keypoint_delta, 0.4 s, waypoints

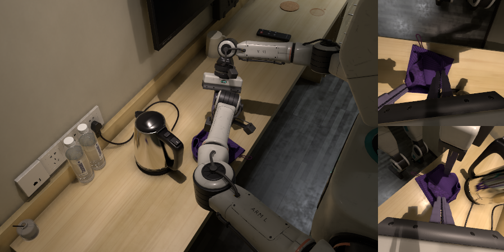R 42 911 821, -19 87 -45, -98 -21 1, 3. L 25 928 696, -17 98 8, -30 2 -95, 5. Camera 1739, -4 75 66, 100 5 0

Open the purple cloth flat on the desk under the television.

R500500500505501500496499500 L499500497504500502501501494
